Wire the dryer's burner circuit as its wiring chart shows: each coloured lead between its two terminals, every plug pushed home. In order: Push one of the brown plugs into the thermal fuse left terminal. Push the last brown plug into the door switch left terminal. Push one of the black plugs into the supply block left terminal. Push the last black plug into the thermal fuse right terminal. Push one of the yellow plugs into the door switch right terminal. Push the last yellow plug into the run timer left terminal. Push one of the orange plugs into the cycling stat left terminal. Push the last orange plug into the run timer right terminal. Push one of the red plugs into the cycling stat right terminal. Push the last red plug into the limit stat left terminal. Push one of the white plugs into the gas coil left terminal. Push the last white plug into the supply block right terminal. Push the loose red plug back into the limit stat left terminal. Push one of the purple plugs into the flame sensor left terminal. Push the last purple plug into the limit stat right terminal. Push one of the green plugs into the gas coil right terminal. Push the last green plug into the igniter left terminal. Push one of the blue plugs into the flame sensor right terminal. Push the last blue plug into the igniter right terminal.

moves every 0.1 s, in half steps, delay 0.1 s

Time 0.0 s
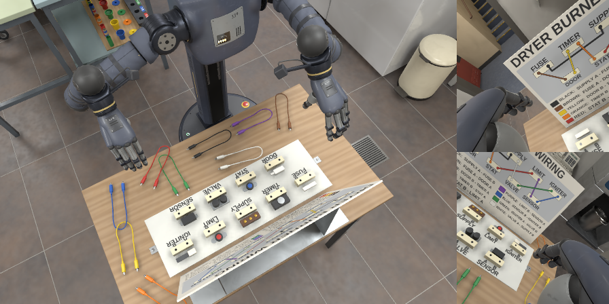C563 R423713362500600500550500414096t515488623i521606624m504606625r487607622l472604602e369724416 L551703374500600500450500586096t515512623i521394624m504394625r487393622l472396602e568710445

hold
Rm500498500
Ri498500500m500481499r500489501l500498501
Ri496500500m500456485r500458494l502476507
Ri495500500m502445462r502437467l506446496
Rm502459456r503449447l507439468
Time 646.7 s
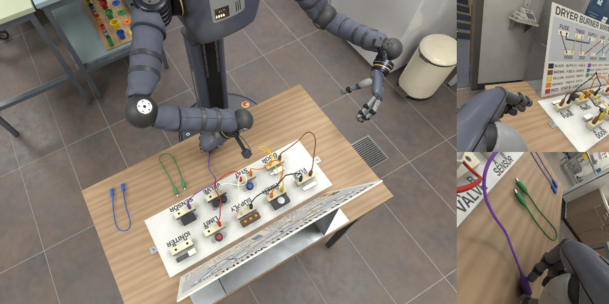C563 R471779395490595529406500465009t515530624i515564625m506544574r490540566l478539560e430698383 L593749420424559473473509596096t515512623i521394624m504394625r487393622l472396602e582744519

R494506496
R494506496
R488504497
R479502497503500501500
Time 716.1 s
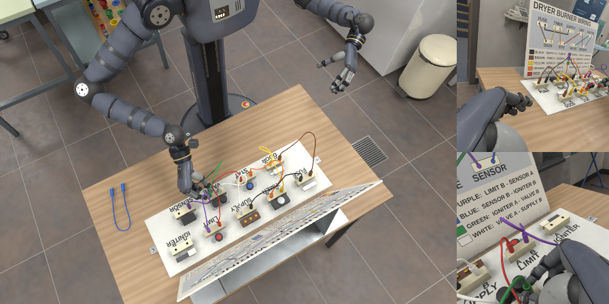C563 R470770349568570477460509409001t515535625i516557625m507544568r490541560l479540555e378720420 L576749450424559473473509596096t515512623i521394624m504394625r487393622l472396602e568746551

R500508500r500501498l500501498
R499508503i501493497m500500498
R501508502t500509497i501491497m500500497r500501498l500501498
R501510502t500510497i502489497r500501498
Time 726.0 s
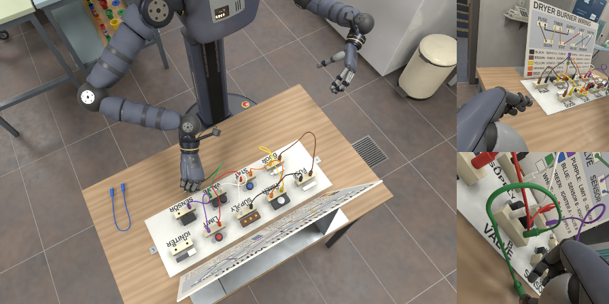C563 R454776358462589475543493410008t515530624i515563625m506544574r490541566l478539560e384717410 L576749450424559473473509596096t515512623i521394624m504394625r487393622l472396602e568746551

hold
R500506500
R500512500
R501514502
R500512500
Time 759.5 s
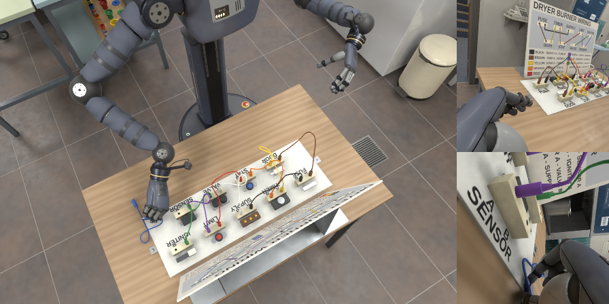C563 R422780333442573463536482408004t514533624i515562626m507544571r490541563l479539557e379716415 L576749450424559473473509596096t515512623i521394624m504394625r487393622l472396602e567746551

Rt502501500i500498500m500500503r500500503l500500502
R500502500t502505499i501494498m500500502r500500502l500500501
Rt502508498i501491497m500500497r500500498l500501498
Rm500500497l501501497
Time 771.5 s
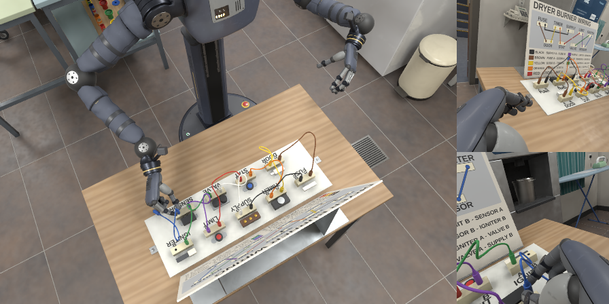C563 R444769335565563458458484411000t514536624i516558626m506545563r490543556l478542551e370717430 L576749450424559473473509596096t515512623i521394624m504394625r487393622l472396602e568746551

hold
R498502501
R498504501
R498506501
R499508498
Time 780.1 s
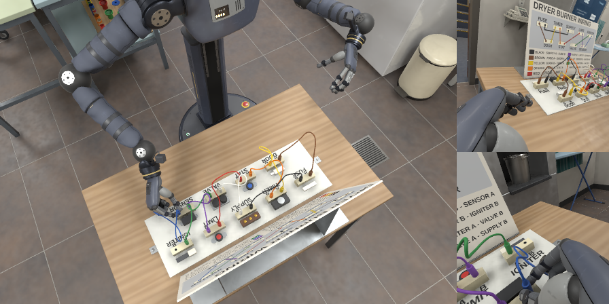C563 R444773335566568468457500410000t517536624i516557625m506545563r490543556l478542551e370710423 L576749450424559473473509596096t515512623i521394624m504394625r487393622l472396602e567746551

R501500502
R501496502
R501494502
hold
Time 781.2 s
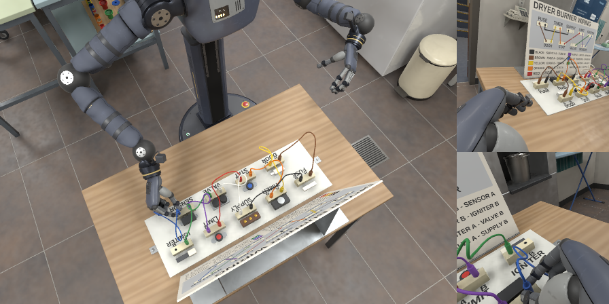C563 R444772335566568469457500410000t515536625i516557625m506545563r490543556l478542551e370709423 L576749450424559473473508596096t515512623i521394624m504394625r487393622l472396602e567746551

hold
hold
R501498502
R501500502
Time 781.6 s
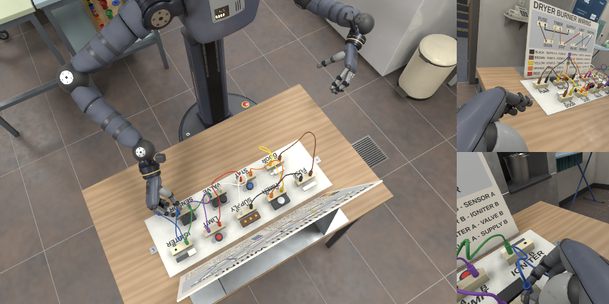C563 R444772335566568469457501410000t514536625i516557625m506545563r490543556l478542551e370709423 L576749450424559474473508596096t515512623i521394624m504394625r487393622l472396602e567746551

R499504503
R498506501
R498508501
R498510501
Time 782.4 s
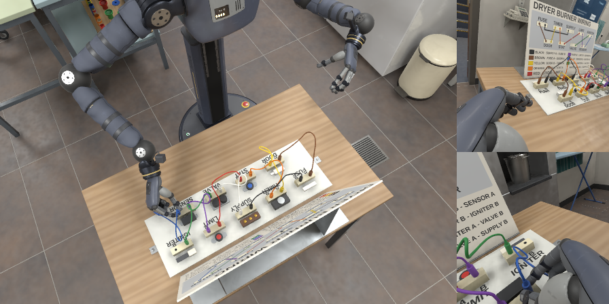C563 R444773335567567468457500410000t516536625i516557625m506545563r490543556l478542551e370710423 L576749450424559473473509596096t515512623i521394624m504394625r487393622l472396602e567746551

hold
R499512503
hold
R499514503
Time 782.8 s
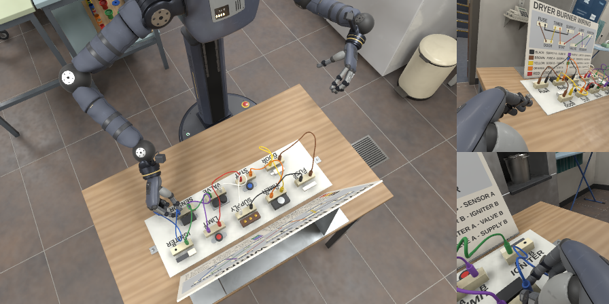C563 R444773335567567468457500410000t516536625i516557625m506545563r490543556l478542551e370710423 L576749450424559473473509596096t515512623i521394624m504394625r487393622l472396602e567746551

R497514504
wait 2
R499510503
R499508503
R501504502
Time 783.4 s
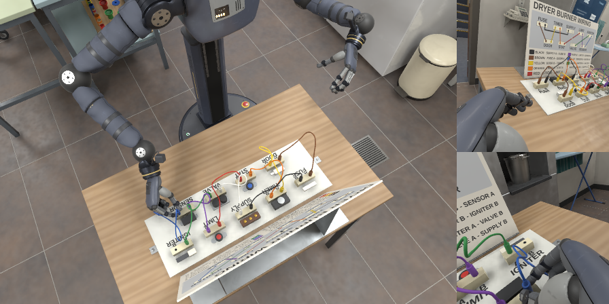C563 R444773335567567468457500410000t517536625i516557625m506545563r490543556l478542551e370710423 L576749450424559473473509596096t515512623i521394624m504394625r487393622l472396602e567746551

R501502502
R501500502
R501498502
R502496499
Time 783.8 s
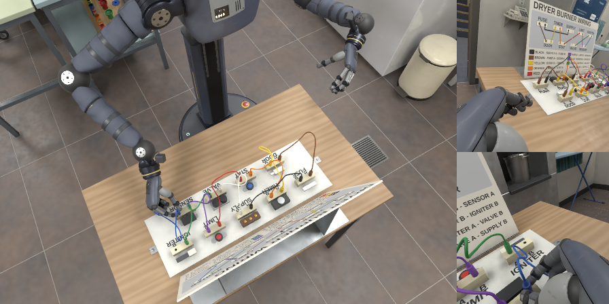C563 R444773335566568468457500410000t516536625i516558625m506545563r490543556l478542551e370710423 L576749450424559473473509596096t515512623i521394624m504394625r487393622l472396602e567746551

R502494499
hold
R500494500
hold
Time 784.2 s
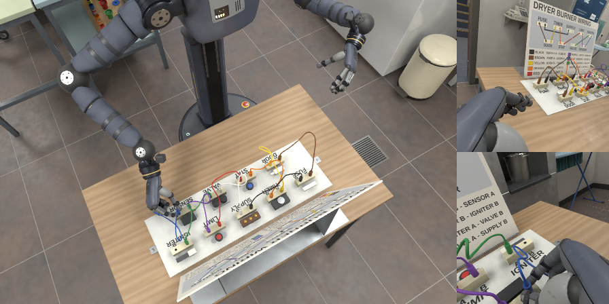C563 R444772335566568469457501410000t515536625i516557625m506545563r490543556l478542551e370709423 L576749450424559474473508596096t515512623i521394624m504394625r487393622l472396602e568746551

hold
hold
hold
Rt501508498i501492498
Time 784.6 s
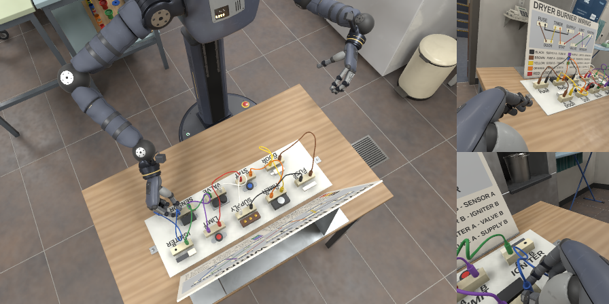C563 R444772335566568469457501410000t514536625i516557625m506545563r490543556l478542551e370709423 L576749450424559474473508596096t515512623i521394624m504394625r487393622l472396602e567746551

Rt501500500i501500500
Rt500499500i500501500
Rt501498500i500503500
Rt500497500i499504500
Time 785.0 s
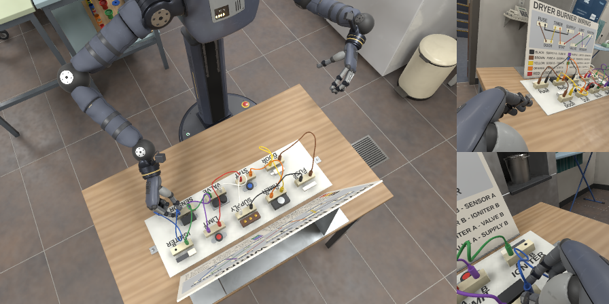C563 R444771334566568468457500410004t514533625i516560626m506545563r490543556l478542551e369709423 L576749450424559473473509596096t515512623i521394624m504394625r487393622l472396602e567746551

Rt501495500i499505500m500500502r500499502l500499501
Ri499503500m500500504r501497503l501498505
Rt501498500m500499507r500499505l501499503
Rm500499504r500499503l501499506
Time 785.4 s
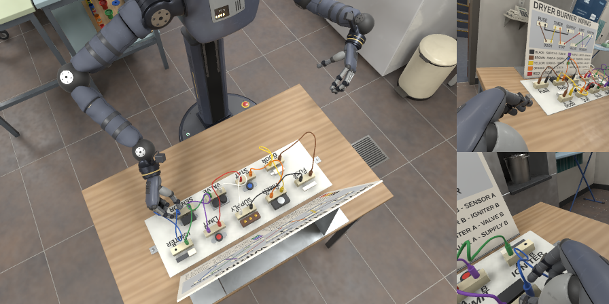C563 R444772335566568468457500410009t515529625i515564626m507544568r490541560l478540555e369709423 L576749450424559473473509596096t515512623i521394624m504394625r487393622l472396602e567746551

Rm500498505r500501505
Rm500499504r500499505
hold
Rm500500502r500500502l500500501
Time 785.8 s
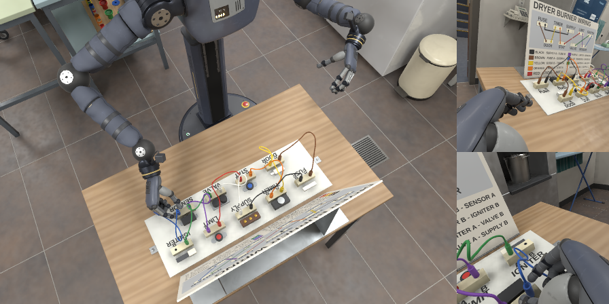C563 R444772335566568468457500410009t515529625i515564626m507543573r490540565l479540559e369709423 L576749450424559473473509596096t515512623i521394624m504394625r487393622l472396602e567746551

Rm500501502r500500501
Rr500500501l500499501
hold
hold
R500502500
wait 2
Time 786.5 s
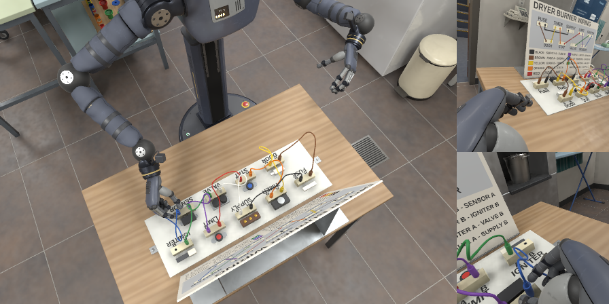C563 R444772335566568468457500410009t515529625i515564626m507544574r490540566l478539560e370709423 L576749450424559473473509596096t515512623i521394624m504394625r487393622l472396602e567746551

hold
R496498502
R493494503
R486490507
R477486509
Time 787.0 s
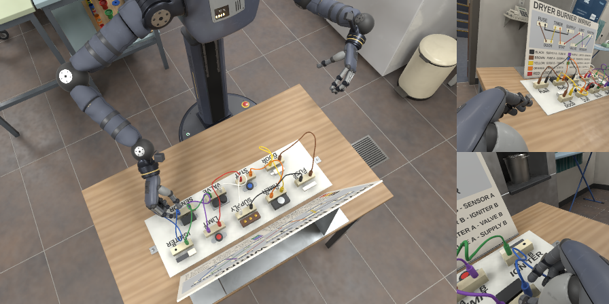C563 R443771335566568468457500410009t515529625i515564626m507544574r490540566l478539560e368707423 L576749450424559473473509596096t515512623i521394624m504394625r487393622l472396602e567746551

R471478509502498504500
R469472508502496508500
R469472506502494514500
R476478505503492516500
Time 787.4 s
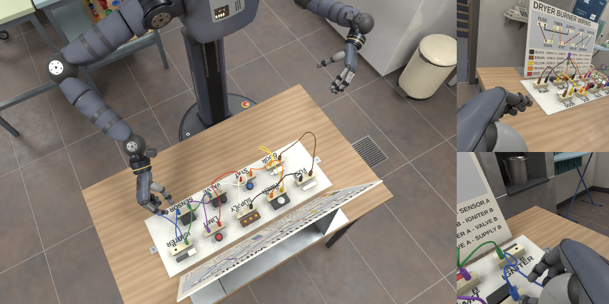C563 R435765337562573471460499409009t515529625i515564626m507544574r490540566l478539560e365694422 L576749450424559473473509596096t515512623i521394624m504394625r487393622l472396602e567746551

R487486502502494513500
hold
R498500501500500500500
hold
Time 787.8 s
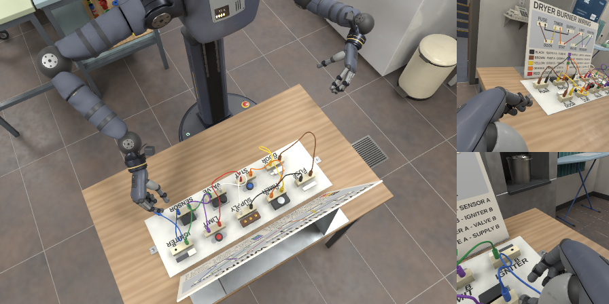C563 R434764338560575473461498408009t515529625i515564626m507544574r490540566l478539560e365688420 L576749450424559473473509596096t515512623i521394624m504394625r487393622l472396602e567746551

hold
R496498500502496513500
R491496500503490525500
R489494501505486529500
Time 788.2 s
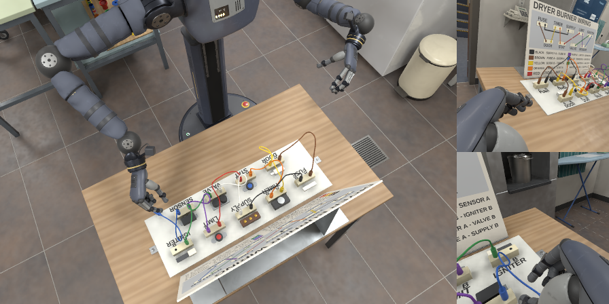C563 R433764338554581476465495407009t515529625i515564626m507544574r490540566l478539560e365686419 L576749450424559473473509596096t515512623i521394624m504394625r487393622l472396602e567746551

R489496501506486531500
R488496499504488531500
R488498499504488531500
R488498499504488531500
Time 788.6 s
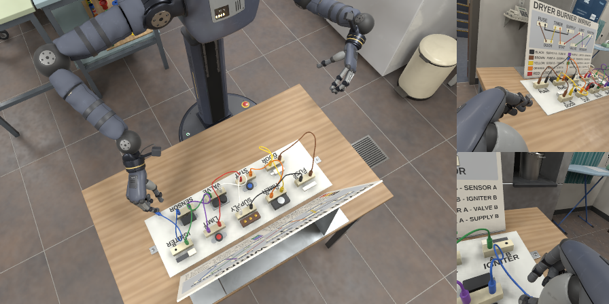C563 R429764338534593484477492403009t515529625i515564626m507544574r490540566l478539560e366685418 L576749450424559473473509596096t515512623i521394624m504394625r487393622l472396602e567746551

R491498500505488529500
R495502498505488529500
R496506497504486531500
R500508496504486531500
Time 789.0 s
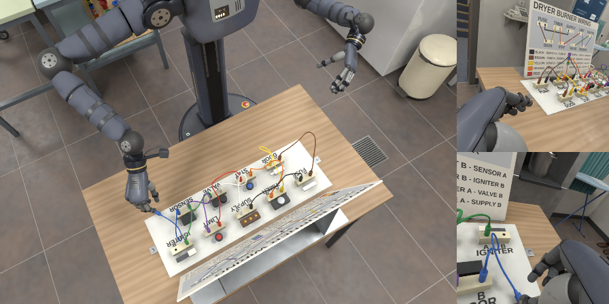C563 R428765338517598489486491401009t515529625i515564626m507544574r490540566l478539560e367690418 L576749450424559473473509596096t515512623i521394624m504394625r487393622l472396602e567746551

R502510495503488530500
R502510495505488529500
R502510495506488531500
R502510495504488531500
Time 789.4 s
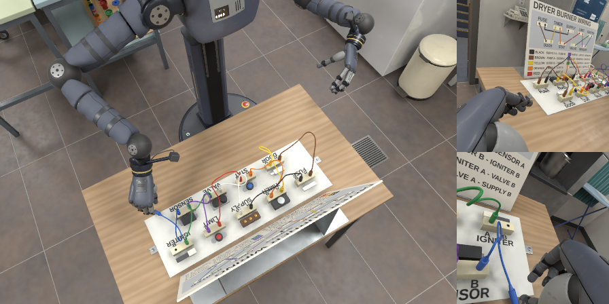C563 R427767337496600493497493400009t515529625i515564626m507544574r490540566l478539560e370700416 L576749450424559473473509596096t515512623i521394624m504394625r487393622l472396602e567746551

R502510495503488530500
R502512495503494525500
R502514495503504521500
R503516496503516510500
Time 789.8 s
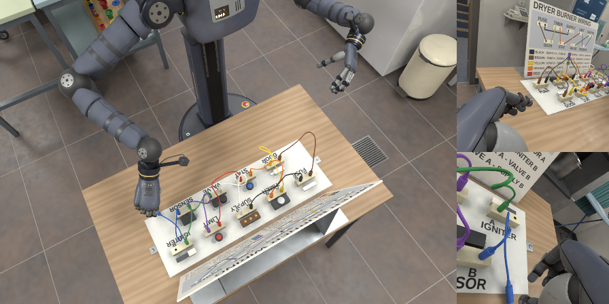C563 R427769336477597495502495400009t515529625i515564626m507544574r490540566l478539560e376708413 L576749450424559473473509596096t515512623i521394624m504394625r487393622l472396602e567746551

R503518496502526504500
R500518496500532500500
R501518497498534501500
R501516497498530501500
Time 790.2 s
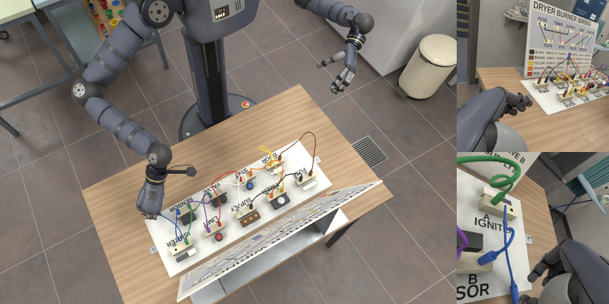C563 R427773335476597501481496402009t515529625i515564626m507544574r490540566l478539560e382716412 L576749450424559473473509596096t515512623i521394624m504394625r487393622l472396602e567746551

R502514499500524500500
R500508500500518500500
R500506500500512500500
R500504500500506500500
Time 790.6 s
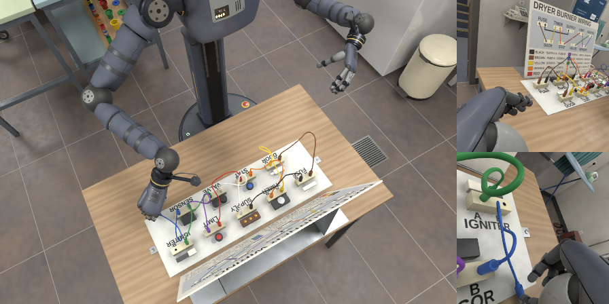C563 R427775335476597504467496406009t515529625i515564626m507544574r490540566l478539560e387720411 L576749450424559473473509596096t515512623i521394624m504394625r487393622l472396602e567746551

hold
hold
hold
R500506500500506500500
R500512500500512500500
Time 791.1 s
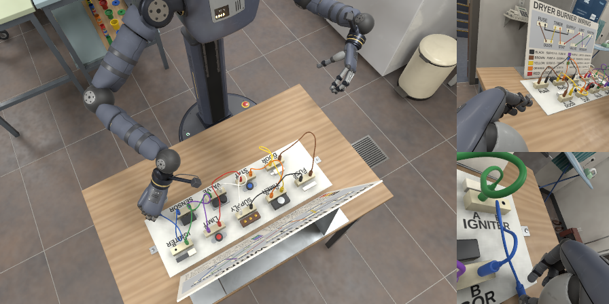C563 R427776335476597504466496406009t515529625i515564626m507544574r490540566l478539560e387721410 L576749450424559473473509596096t515512623i521394624m504394625r487393622l472396602e567746551

R500514500501512502500
R500514500500510500500
R500512500500506500500
R498508501
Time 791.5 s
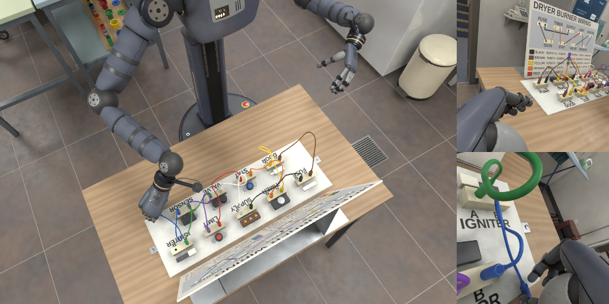C563 R427779335477597507458496409009t515529625i515564626m507544574r490540566l478539560e390723410 L576749450424559473473509596096t515512623i521394624m504394625r487393622l472396602e567746551

R498504501
hold
R500502500
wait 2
R500504500
R499504503i500500499
hold
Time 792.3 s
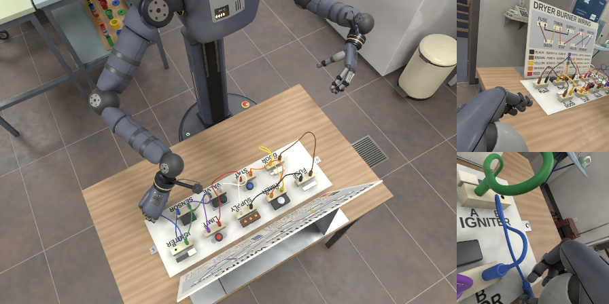C563 R427780335476597506458496409009t515529625i515564626m507544574r490540566l478539560e390724410 L576749450424559473473509596096t515512623i521394624m504394625r487393622l472396602e567746551

hold
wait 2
Rt500507500i500497501
hold
Rt500507499i501496500
